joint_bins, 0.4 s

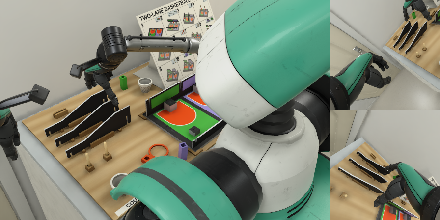R joints 91 21 -75 96 49 -98 64, 544 -11 192, 0 -14 -99, 100 0 0, 96, tips 15 -12 123, 23 106 124, 6 106 125, -10 40 66, -21 39 60. L joints 78 84 -50 124 88 -74 21, 445 280 243, 0 0 -100, -94 34 0, 24, tips 15 -27 124, 24 -67 125, 6 -66 125, -10 -40 66, -22 -40 59. Torso joints 256. Base. Camera -110 368 707, 57 -54 -62, -69 -72 0

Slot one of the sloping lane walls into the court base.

125 128 126 128 125 131 129 223 128 137 129 128 117 129 128 119 128 128 128 128 128 128 128 128 128 128 128 128 128 128 65 128 128 128 128 128 128 128 128 128 128 128 128 128 128 128 128 128 128 128
